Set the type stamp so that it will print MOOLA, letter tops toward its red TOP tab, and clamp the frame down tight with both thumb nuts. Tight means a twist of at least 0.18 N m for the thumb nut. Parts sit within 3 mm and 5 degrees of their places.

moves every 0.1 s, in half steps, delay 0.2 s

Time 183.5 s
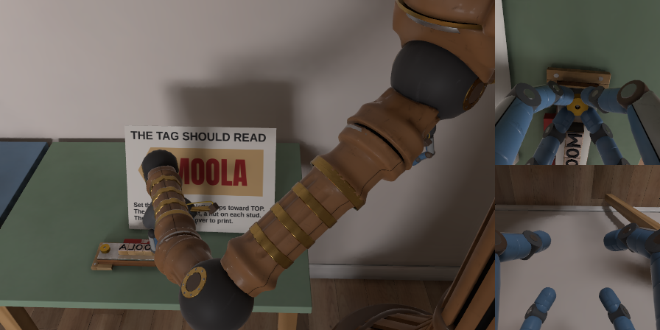C541 R609716512489599512430484570090t500445679i554500679m500555679r446500679e720649522 L444728431500600500550500413019t500520678i519499679m500481679r481500678e479632336

L502496500500600500500
L502496498500600500500
L502496498500600500500e468448516
L502496498500598500500
L502496498500596500500
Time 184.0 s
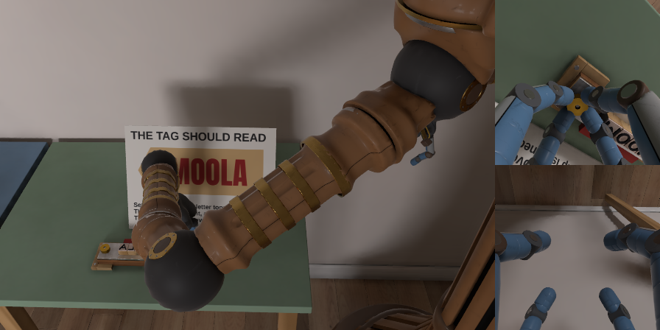C541 R609716512489599512430484570090t500445679i554500679m500555679r446500679e720649522 L444728431500600500464500407019t500519678i519499679m500481679r481500679e470618338

L502496498500596500500
L502496498500598500500e476456523
L502496500500598500500i485502492m502515492r515500492
L502496500500596500500
L502496498500596500500
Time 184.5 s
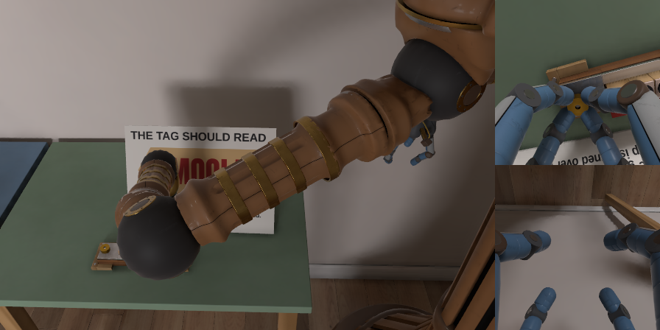C541 R609716512489599512430484570090t500445679i554500679m500555679r446500679e720649522 L444728431500600500403500475019t500520678i519499679m499481679r481500679e464605343

L502496498500594500500e482462524
L502496500500582500500
L502496500500566500500
L502496500500536500500
L502496500500510502500
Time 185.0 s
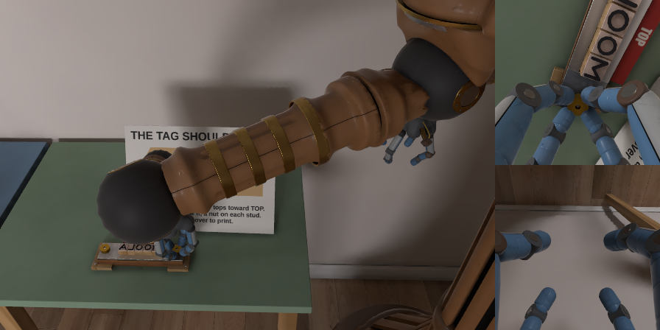C541 R609716512489599512430484570090t500445679i554500679m500555679r446500679e720649522 L444728431501600500421501561019t500520678i519500679m500482679r481501679e460597348

Lt500492496i487500493m502512493r512500493
L502496500500500500500t500493497i489500495m502510495r510500495
Li489500494m502511494r511500494
Li489501495m502510495r510500495
Lt500495497i492500496m501508496r508500496
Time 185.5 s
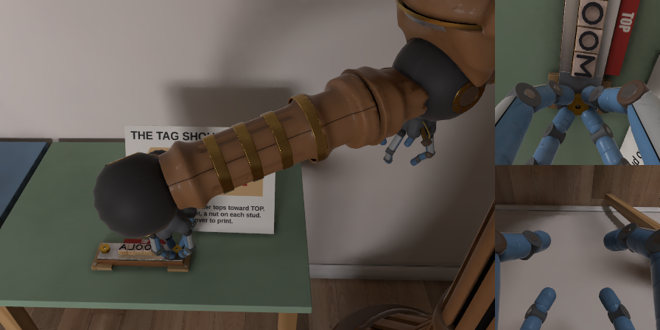C541 R609716512489599512430484570090t500445679i554500679m500555679r446500679e720649522 L444728431500600500424500565019t500520679i519500679m500481679r481501679e460596348

L502494498500496500500t500498499i497500499m500503499r503500499
L502490498500488500500t500501500i501500500m500499500r499500500
L502488500500468500500t500501500m500499500r499500500
L502488500500446500500t500502499i502500499m500498499r498500499
L502492500500424500500t500502499i503500499m500498499r498500499e508520488
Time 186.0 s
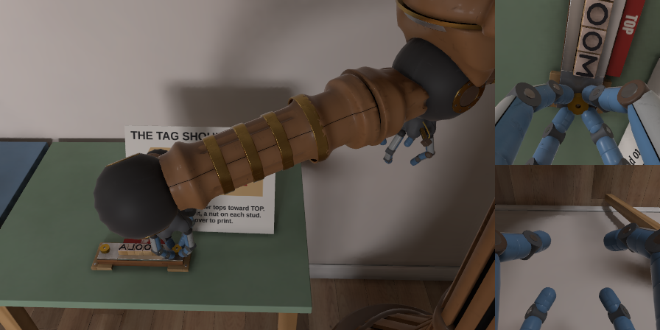C541 R609716512489599512430484570090t500445679i554500679m500555679r446500679e720649522 L444727431501600500413501550022t500521679i520500679m500480679r479500679e460597347

L504496499500410500500t500501500i503500500
L502496500500406500500i503500500m500497500
L502498502500404502500t500500501
L502500500498400502500t500501500i501500500
L504498499500400500500t500501500e517540491
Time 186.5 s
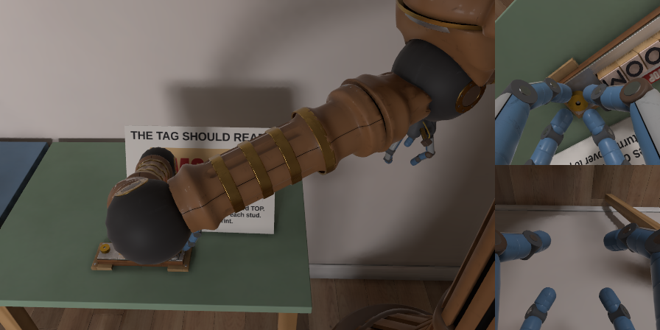C541 R609716512489599512430484570090t500445679i554500679m500555679r446500679e720649522 L444726431500600500404500473026t500523679i524500679m500477678r477500678e464605341

L504498499500402500500
L502498500500402500500
L504500499500402500500
L502498500500402500500e523544492
L502498502500400500500
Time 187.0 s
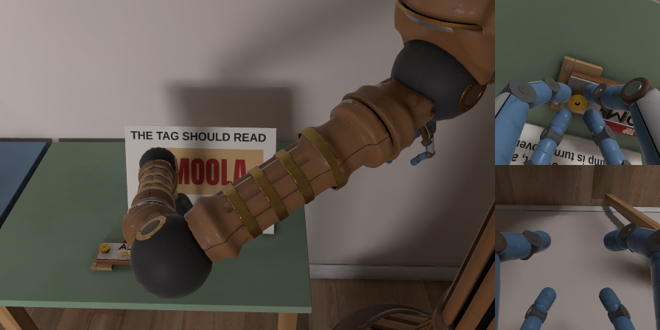C541 R609716512489599512430484570090t500445679i554500679m500555679r446500679e720649522 L444726431501600501477501403028t500524679i524500679m500476679r477500678e471618337

L502498500498400500500
L504500499498402500500
L502498500500400502500e531552501
L502498502500398502500
L502498500500396500500
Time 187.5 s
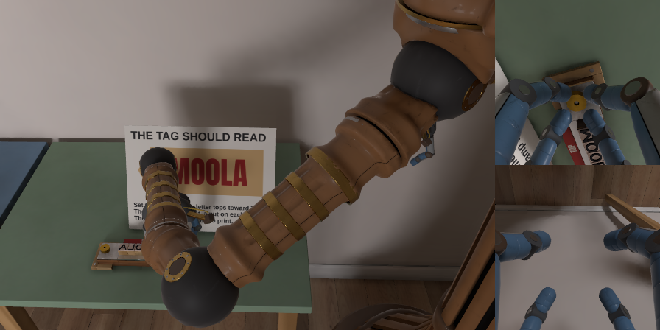C541 R609716512489599512430484570090t500445679i554500679m500555679r446500679e720649522 L444726431500600501568500426028t500524679i524500679m500476679r477500678e479632335

L502500500500396500500e536556510
L504500499498398500500
L504498499498398500500
L502498500498396502500e543560523
L502498500498392502500
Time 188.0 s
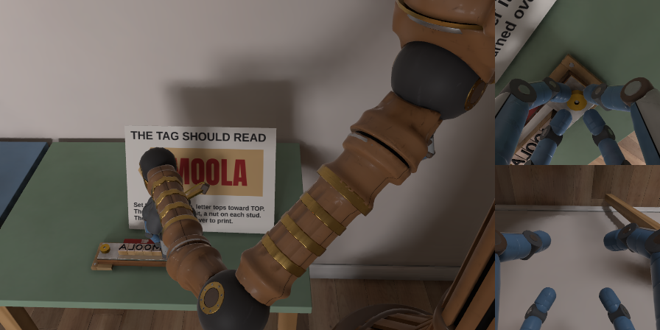C541 R609716512489599512430484570090t500445679i554500679m500555679r446500679e720649522 L444726431501600500598499519028t500524679i524500679m500476679r477500678e491649338

L502500502500392502500e548560532
L502500502500392502500
L502502500498392500500e548556542
L502506500498392500500
L502506500498402502500e545546547
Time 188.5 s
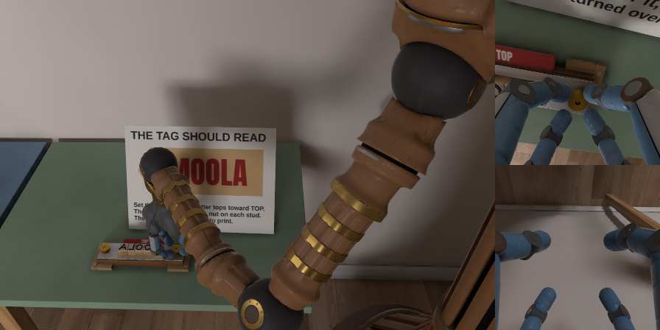C541 R609716512489599512430484570090t500445679i554500679m500555679r446500679e720649522 L444726431501600500542499591028t500524679i524500679m500476679r477500678e505666347

L504506499498422502500
L502504500498448502500
L502502500498478500500
hold
hold
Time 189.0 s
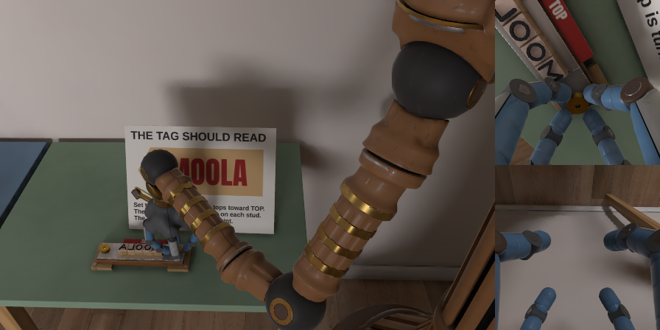C541 R609716512489599512430484570090t500445679i554500679m500555679r446500679e720649522 L444728431500600500480500598028t500524679i524500679m500476679r477500678e514674356

L502498500
Lt500495500i495500500m500504500r504500500
L502500500
L502502500500508500500m500505500e492494491
L502500498500520500500t500501500i499500500m500505500r505500500e487488484
L502500498500544500500t500497499i496500498m500503499r503500499
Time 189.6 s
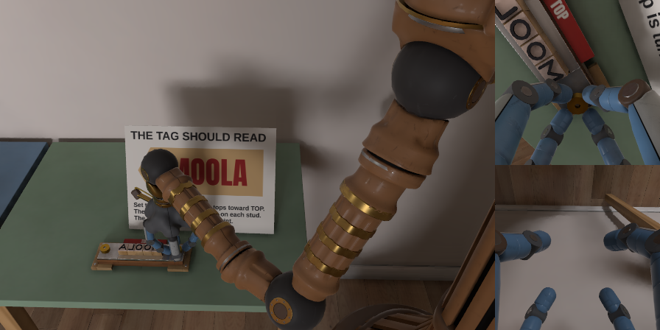C541 R609716512489599512430484570090t500445679i554500679m500555679r446500679e720649522 L444728431500600499483501599022t500520679i521500679m500479679r479500679e513674356

L502500498502580500500t500493496i490501494m500508495r508499495e461464462
L502500500502604500500t500489494i485501492m501513492r513499492
L502500498500612500500i484502491m501514491r513499492e443442455
L502498498500612500500i485502492m501513492
L502496498502608498500e445438467
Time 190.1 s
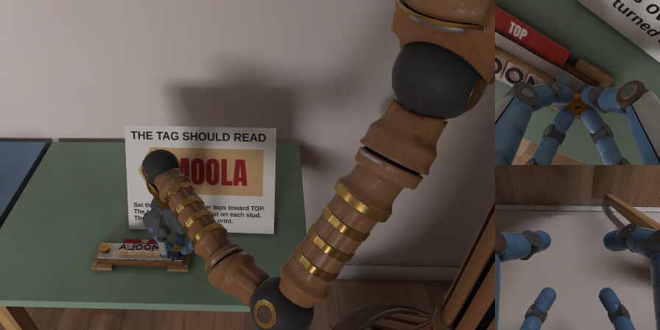C541 R609716512489599512430484570090t500445679i554500679m500555679r446500679e720649522 L444729431499600499548501588019t500519678i520499678m499481678r481501678e503663345

L502496500502606498500m501513493
L502496500502606498500e448438479
L502496500502606498500
L502496498500604500500e453438488
L502496500500602500500
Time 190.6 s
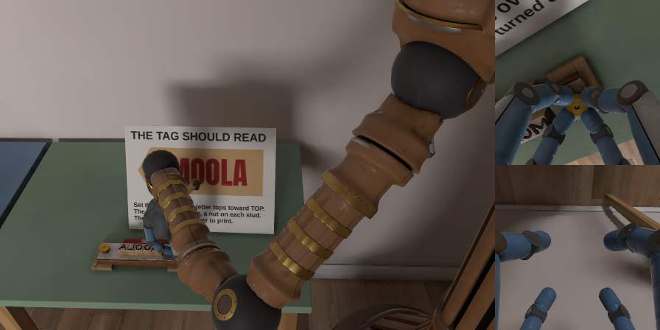C541 R609716512489599512430484570090t500445679i554500679m500555679r446500679e720649522 L444729431500600500600500491019t500519678i519499678m499481678r481501678e489646338

L502496500500602498500
L502496500502602498500e459442499
L502496500502600500500i485503492m502513493r512499493
L502496498500600500500
L502496500500602500500e463444511
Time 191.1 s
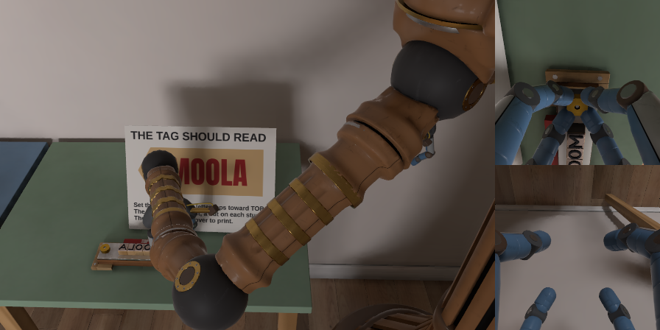C541 R609716512489599512430484570090t500445679i554500679m500555679r446500679e720649522 L444729431500600500555500417019t500519678i519499678m499481678r481501678e477630336

L502496500500602500500
L502496500500600500500
L504496497500598500500
L502496498500598500500e473450517
L502496498500598500500
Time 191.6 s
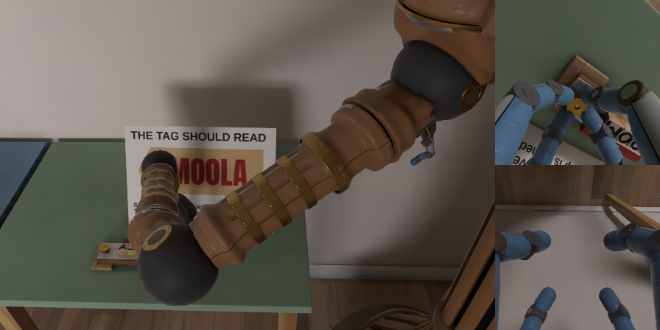C541 R609716512489599512430484570090t500445679i554500679m500555679r446500679e720649522 L444729431500600500453500412019t500519678i519500678m500481678r481500678e469616339

L502496498500596500500
L502496498500596500500
L502496498500598500500e478456524
L502496498500598500500
L502496498500596500500
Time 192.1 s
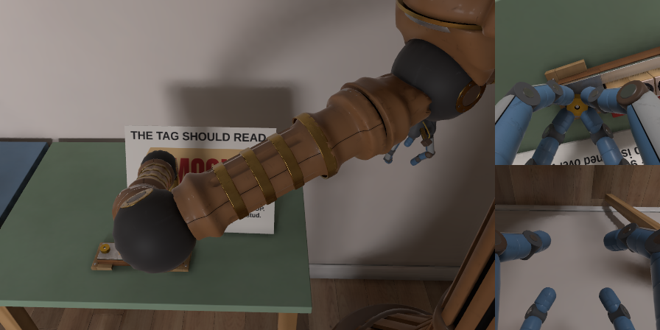C541 R609716512489599512430484570090t500445679i554500679m500555679r446500679e720649522 L444729431500600500402500478019t500519678i519500678m500481678r481500678e463603344

L502496498500592500500
L502496498500580500500
L502496500500560500500
L502496498500530500500
hold
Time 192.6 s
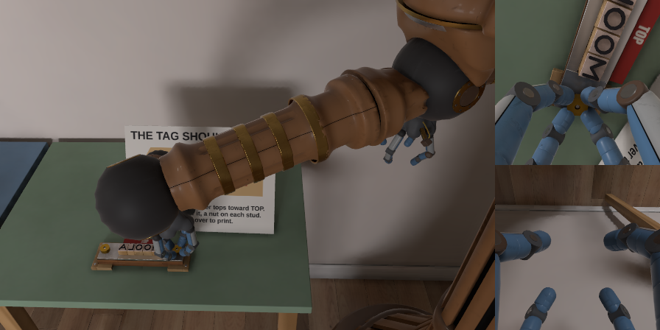C541 R609716512489599512430484570090t500445679i554500679m500555679r446500679e720649522 L444729431500600500422500562019t500519678i519500678m500481678r481500678e459596349

hold
L502494500500494500500t500492496i487502493m503512494r511499494e497496507
L502490500500488500500t500496498i494501497m501505497r505500497
L502488500500468500500t500501500i500499500m499500500r499500500
L504488497500444500500i501500500m499499500
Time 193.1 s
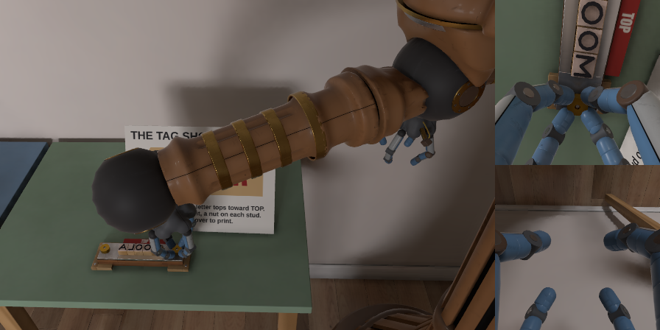C541 R609716512489599512430484570090t500445679i554500679m500555679r446500679e720649522 L444728431500600500422501562019t500520678i520501678m500481678r481500678e459595349

L504492497500424500500t500502500i501500500m499498500r498500500
L502494500500410502500i501500499
L502496500500404500500t500502500i503500500m500498500e512532488
L502498500500404500500m500498501r498500501
L504500501498402500500t500501500
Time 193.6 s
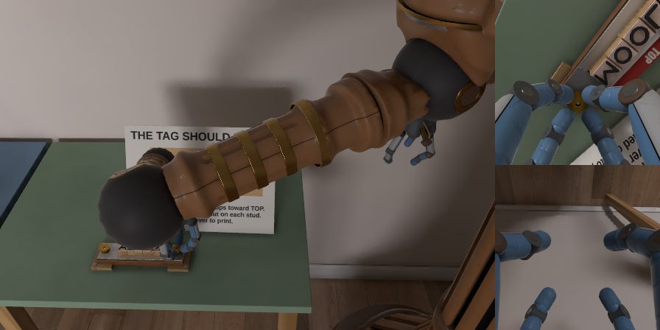C541 R609716512489599512430484570090t500445679i554500679m500555679r446500679e720649522 L444726431501600500400501492024t500522678i521501678m500479678r479500678e462601344

L504498501500400500500r498500501
L502498500500402502500t500501500i501499500m500499500e518540487
L502498498500402500500
L502498500500402500500
L504498499498402500500
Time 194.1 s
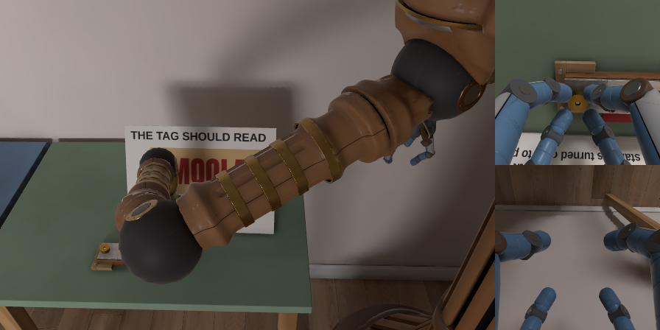C541 R609716512489599512430484570090t500445679i554500679m500555679r446500679e720649522 L444726431500600501450501414027t500523678i524500678m500477679r477500679e468613339

L504498499498402500500e522544496
L502498500500402500500
L502500500500402502500
L504500499500400502500e528552499
L502498500500398500500
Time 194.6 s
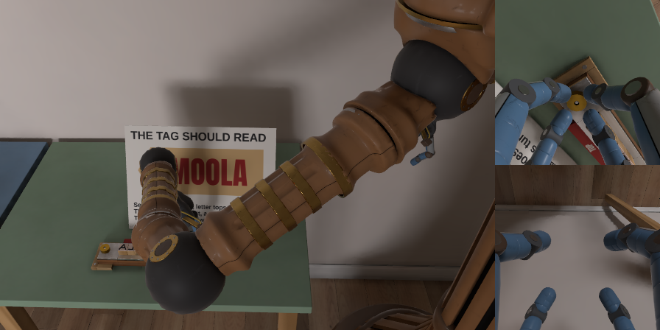C541 R609716512489599512430484570090t500445679i554500679m500555679r446500679e720649522 L444726431501600500533500406027t500524678i524500678m500477679r477500679e476627336

L502498502500396500500
L502498500498396500500e536556508
L504498499498398500500
L504500499500398502500
L502500500500396502500e542560517
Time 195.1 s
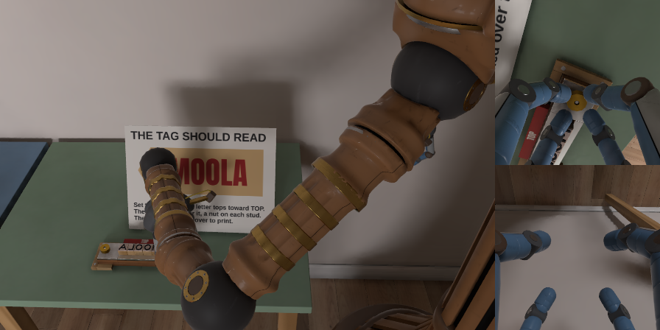C541 R609716512489599512430484570090t500445679i554500679m500555679r446500679e720649522 L444726431501600500597499477027t500524678i524500678m500477679r477500679e486643337

L502498500498394500500
L502498500498392500500e544558531
L502500502498392502500
L504502501498392502500e549558538
L504506499500392502500
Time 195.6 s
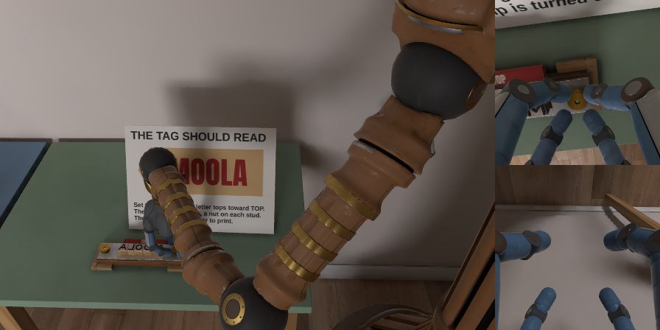C541 R609716512489599512430484570090t500445679i554500679m500555679r446500679e720649522 L444726431500600500569500572027t500524678i524500678m500477679r477500679e500660343

L502506500500402502500e546550543
L502506500498422500500
L502504500498448500500
L502502500498478502500
hold
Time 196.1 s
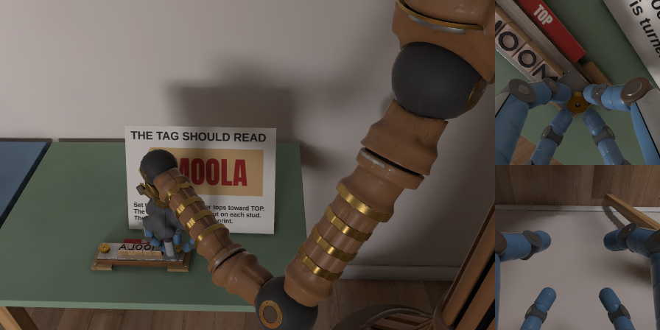C541 R609716512489599512430484570090t500445679i554500679m500555679r446500679e720649522 L444728431501600500483500599028t500524678i523500678m500477679r477500679e512672353

Li500500501
L502498498500500500500
L502500500t500496500i496500500m500504500r505500500
L502502500500502500500i495500500
L502502500500510500500t500496500i495500500m500505500
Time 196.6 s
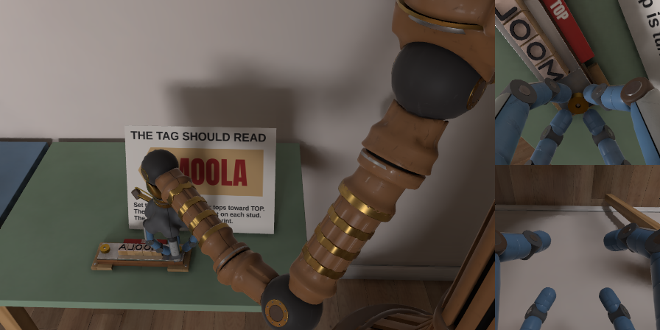C541 R609716512489599512430484570090t500445679i554500679m500555679r446500679e720649522 L444728431500600500481500598027t500523678i523500679m500477679r477500679e512673354

L502500498500522500500t500501500i498500500m500505500r501500500e484486489
L502500498500544500500t500498499i497501498m501503498r504500498
L502500500500574500500t500494497i491501495m501508495r509499495e460462467
L502498500500596500500t500490495i486501492m501512492r515499492
L502498498502604498500t500490495i485501492m501514492r515499492e446444461
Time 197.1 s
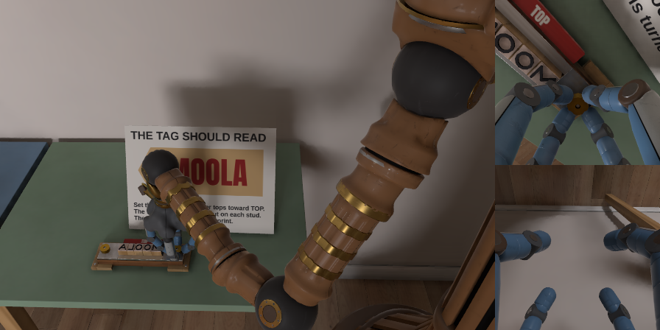C541 R609716512489599512430484570090t500445679i554500679m500555679r446500679e720649522 L444729431499600499517501598021t500521678i520499679m500480679r480501679e507667349

L502498498502606498500i485501492
L502496500502606500500e448440471
L502496500502604500500m500513493
L502498498500604498500e450438480
L502496500500604498500
